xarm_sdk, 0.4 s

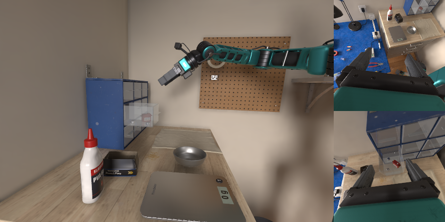R 311 -723 295, 57 -56 -60, -71 -71 0, 88. L 366 7 425, 30 -68 -67, -93 -37 -4, 94. Camera 708 -178 282, -60 -78 -17, -80 60 3
right.set_servo_cartesian([311.2, -722.5, 294.5, -179.6, -52.8, -45.4])
right.set_gripper_position(794)
left.set_servo_cartesian([366.4, 7.3, 424.7, -176.8, -48.0, -70.3])
left.set_gripper_position(850)

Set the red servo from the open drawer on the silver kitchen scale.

right.set_servo_cartesian([313.3, -725.4, 292.7, -182.2, -50.9, -41.3])
right.set_gripper_position(659)
left.set_servo_cartesian([366.2, 7.2, 425.8, -176.8, -48.0, -70.4])
